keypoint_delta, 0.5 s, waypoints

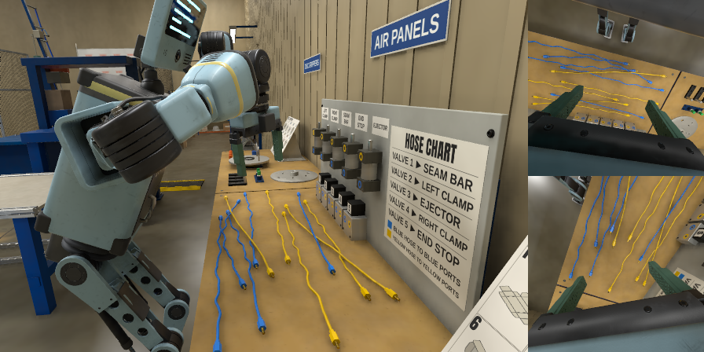R -12 162 730, 8 99 8, 70 -11 71, 110. L -153 64 1084, 0 100 0, -11 0 99, 110. Base. Camera 466, -1 26 97, 100 3 0

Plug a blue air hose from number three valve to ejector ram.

R498486553526481440532505435 L500500500
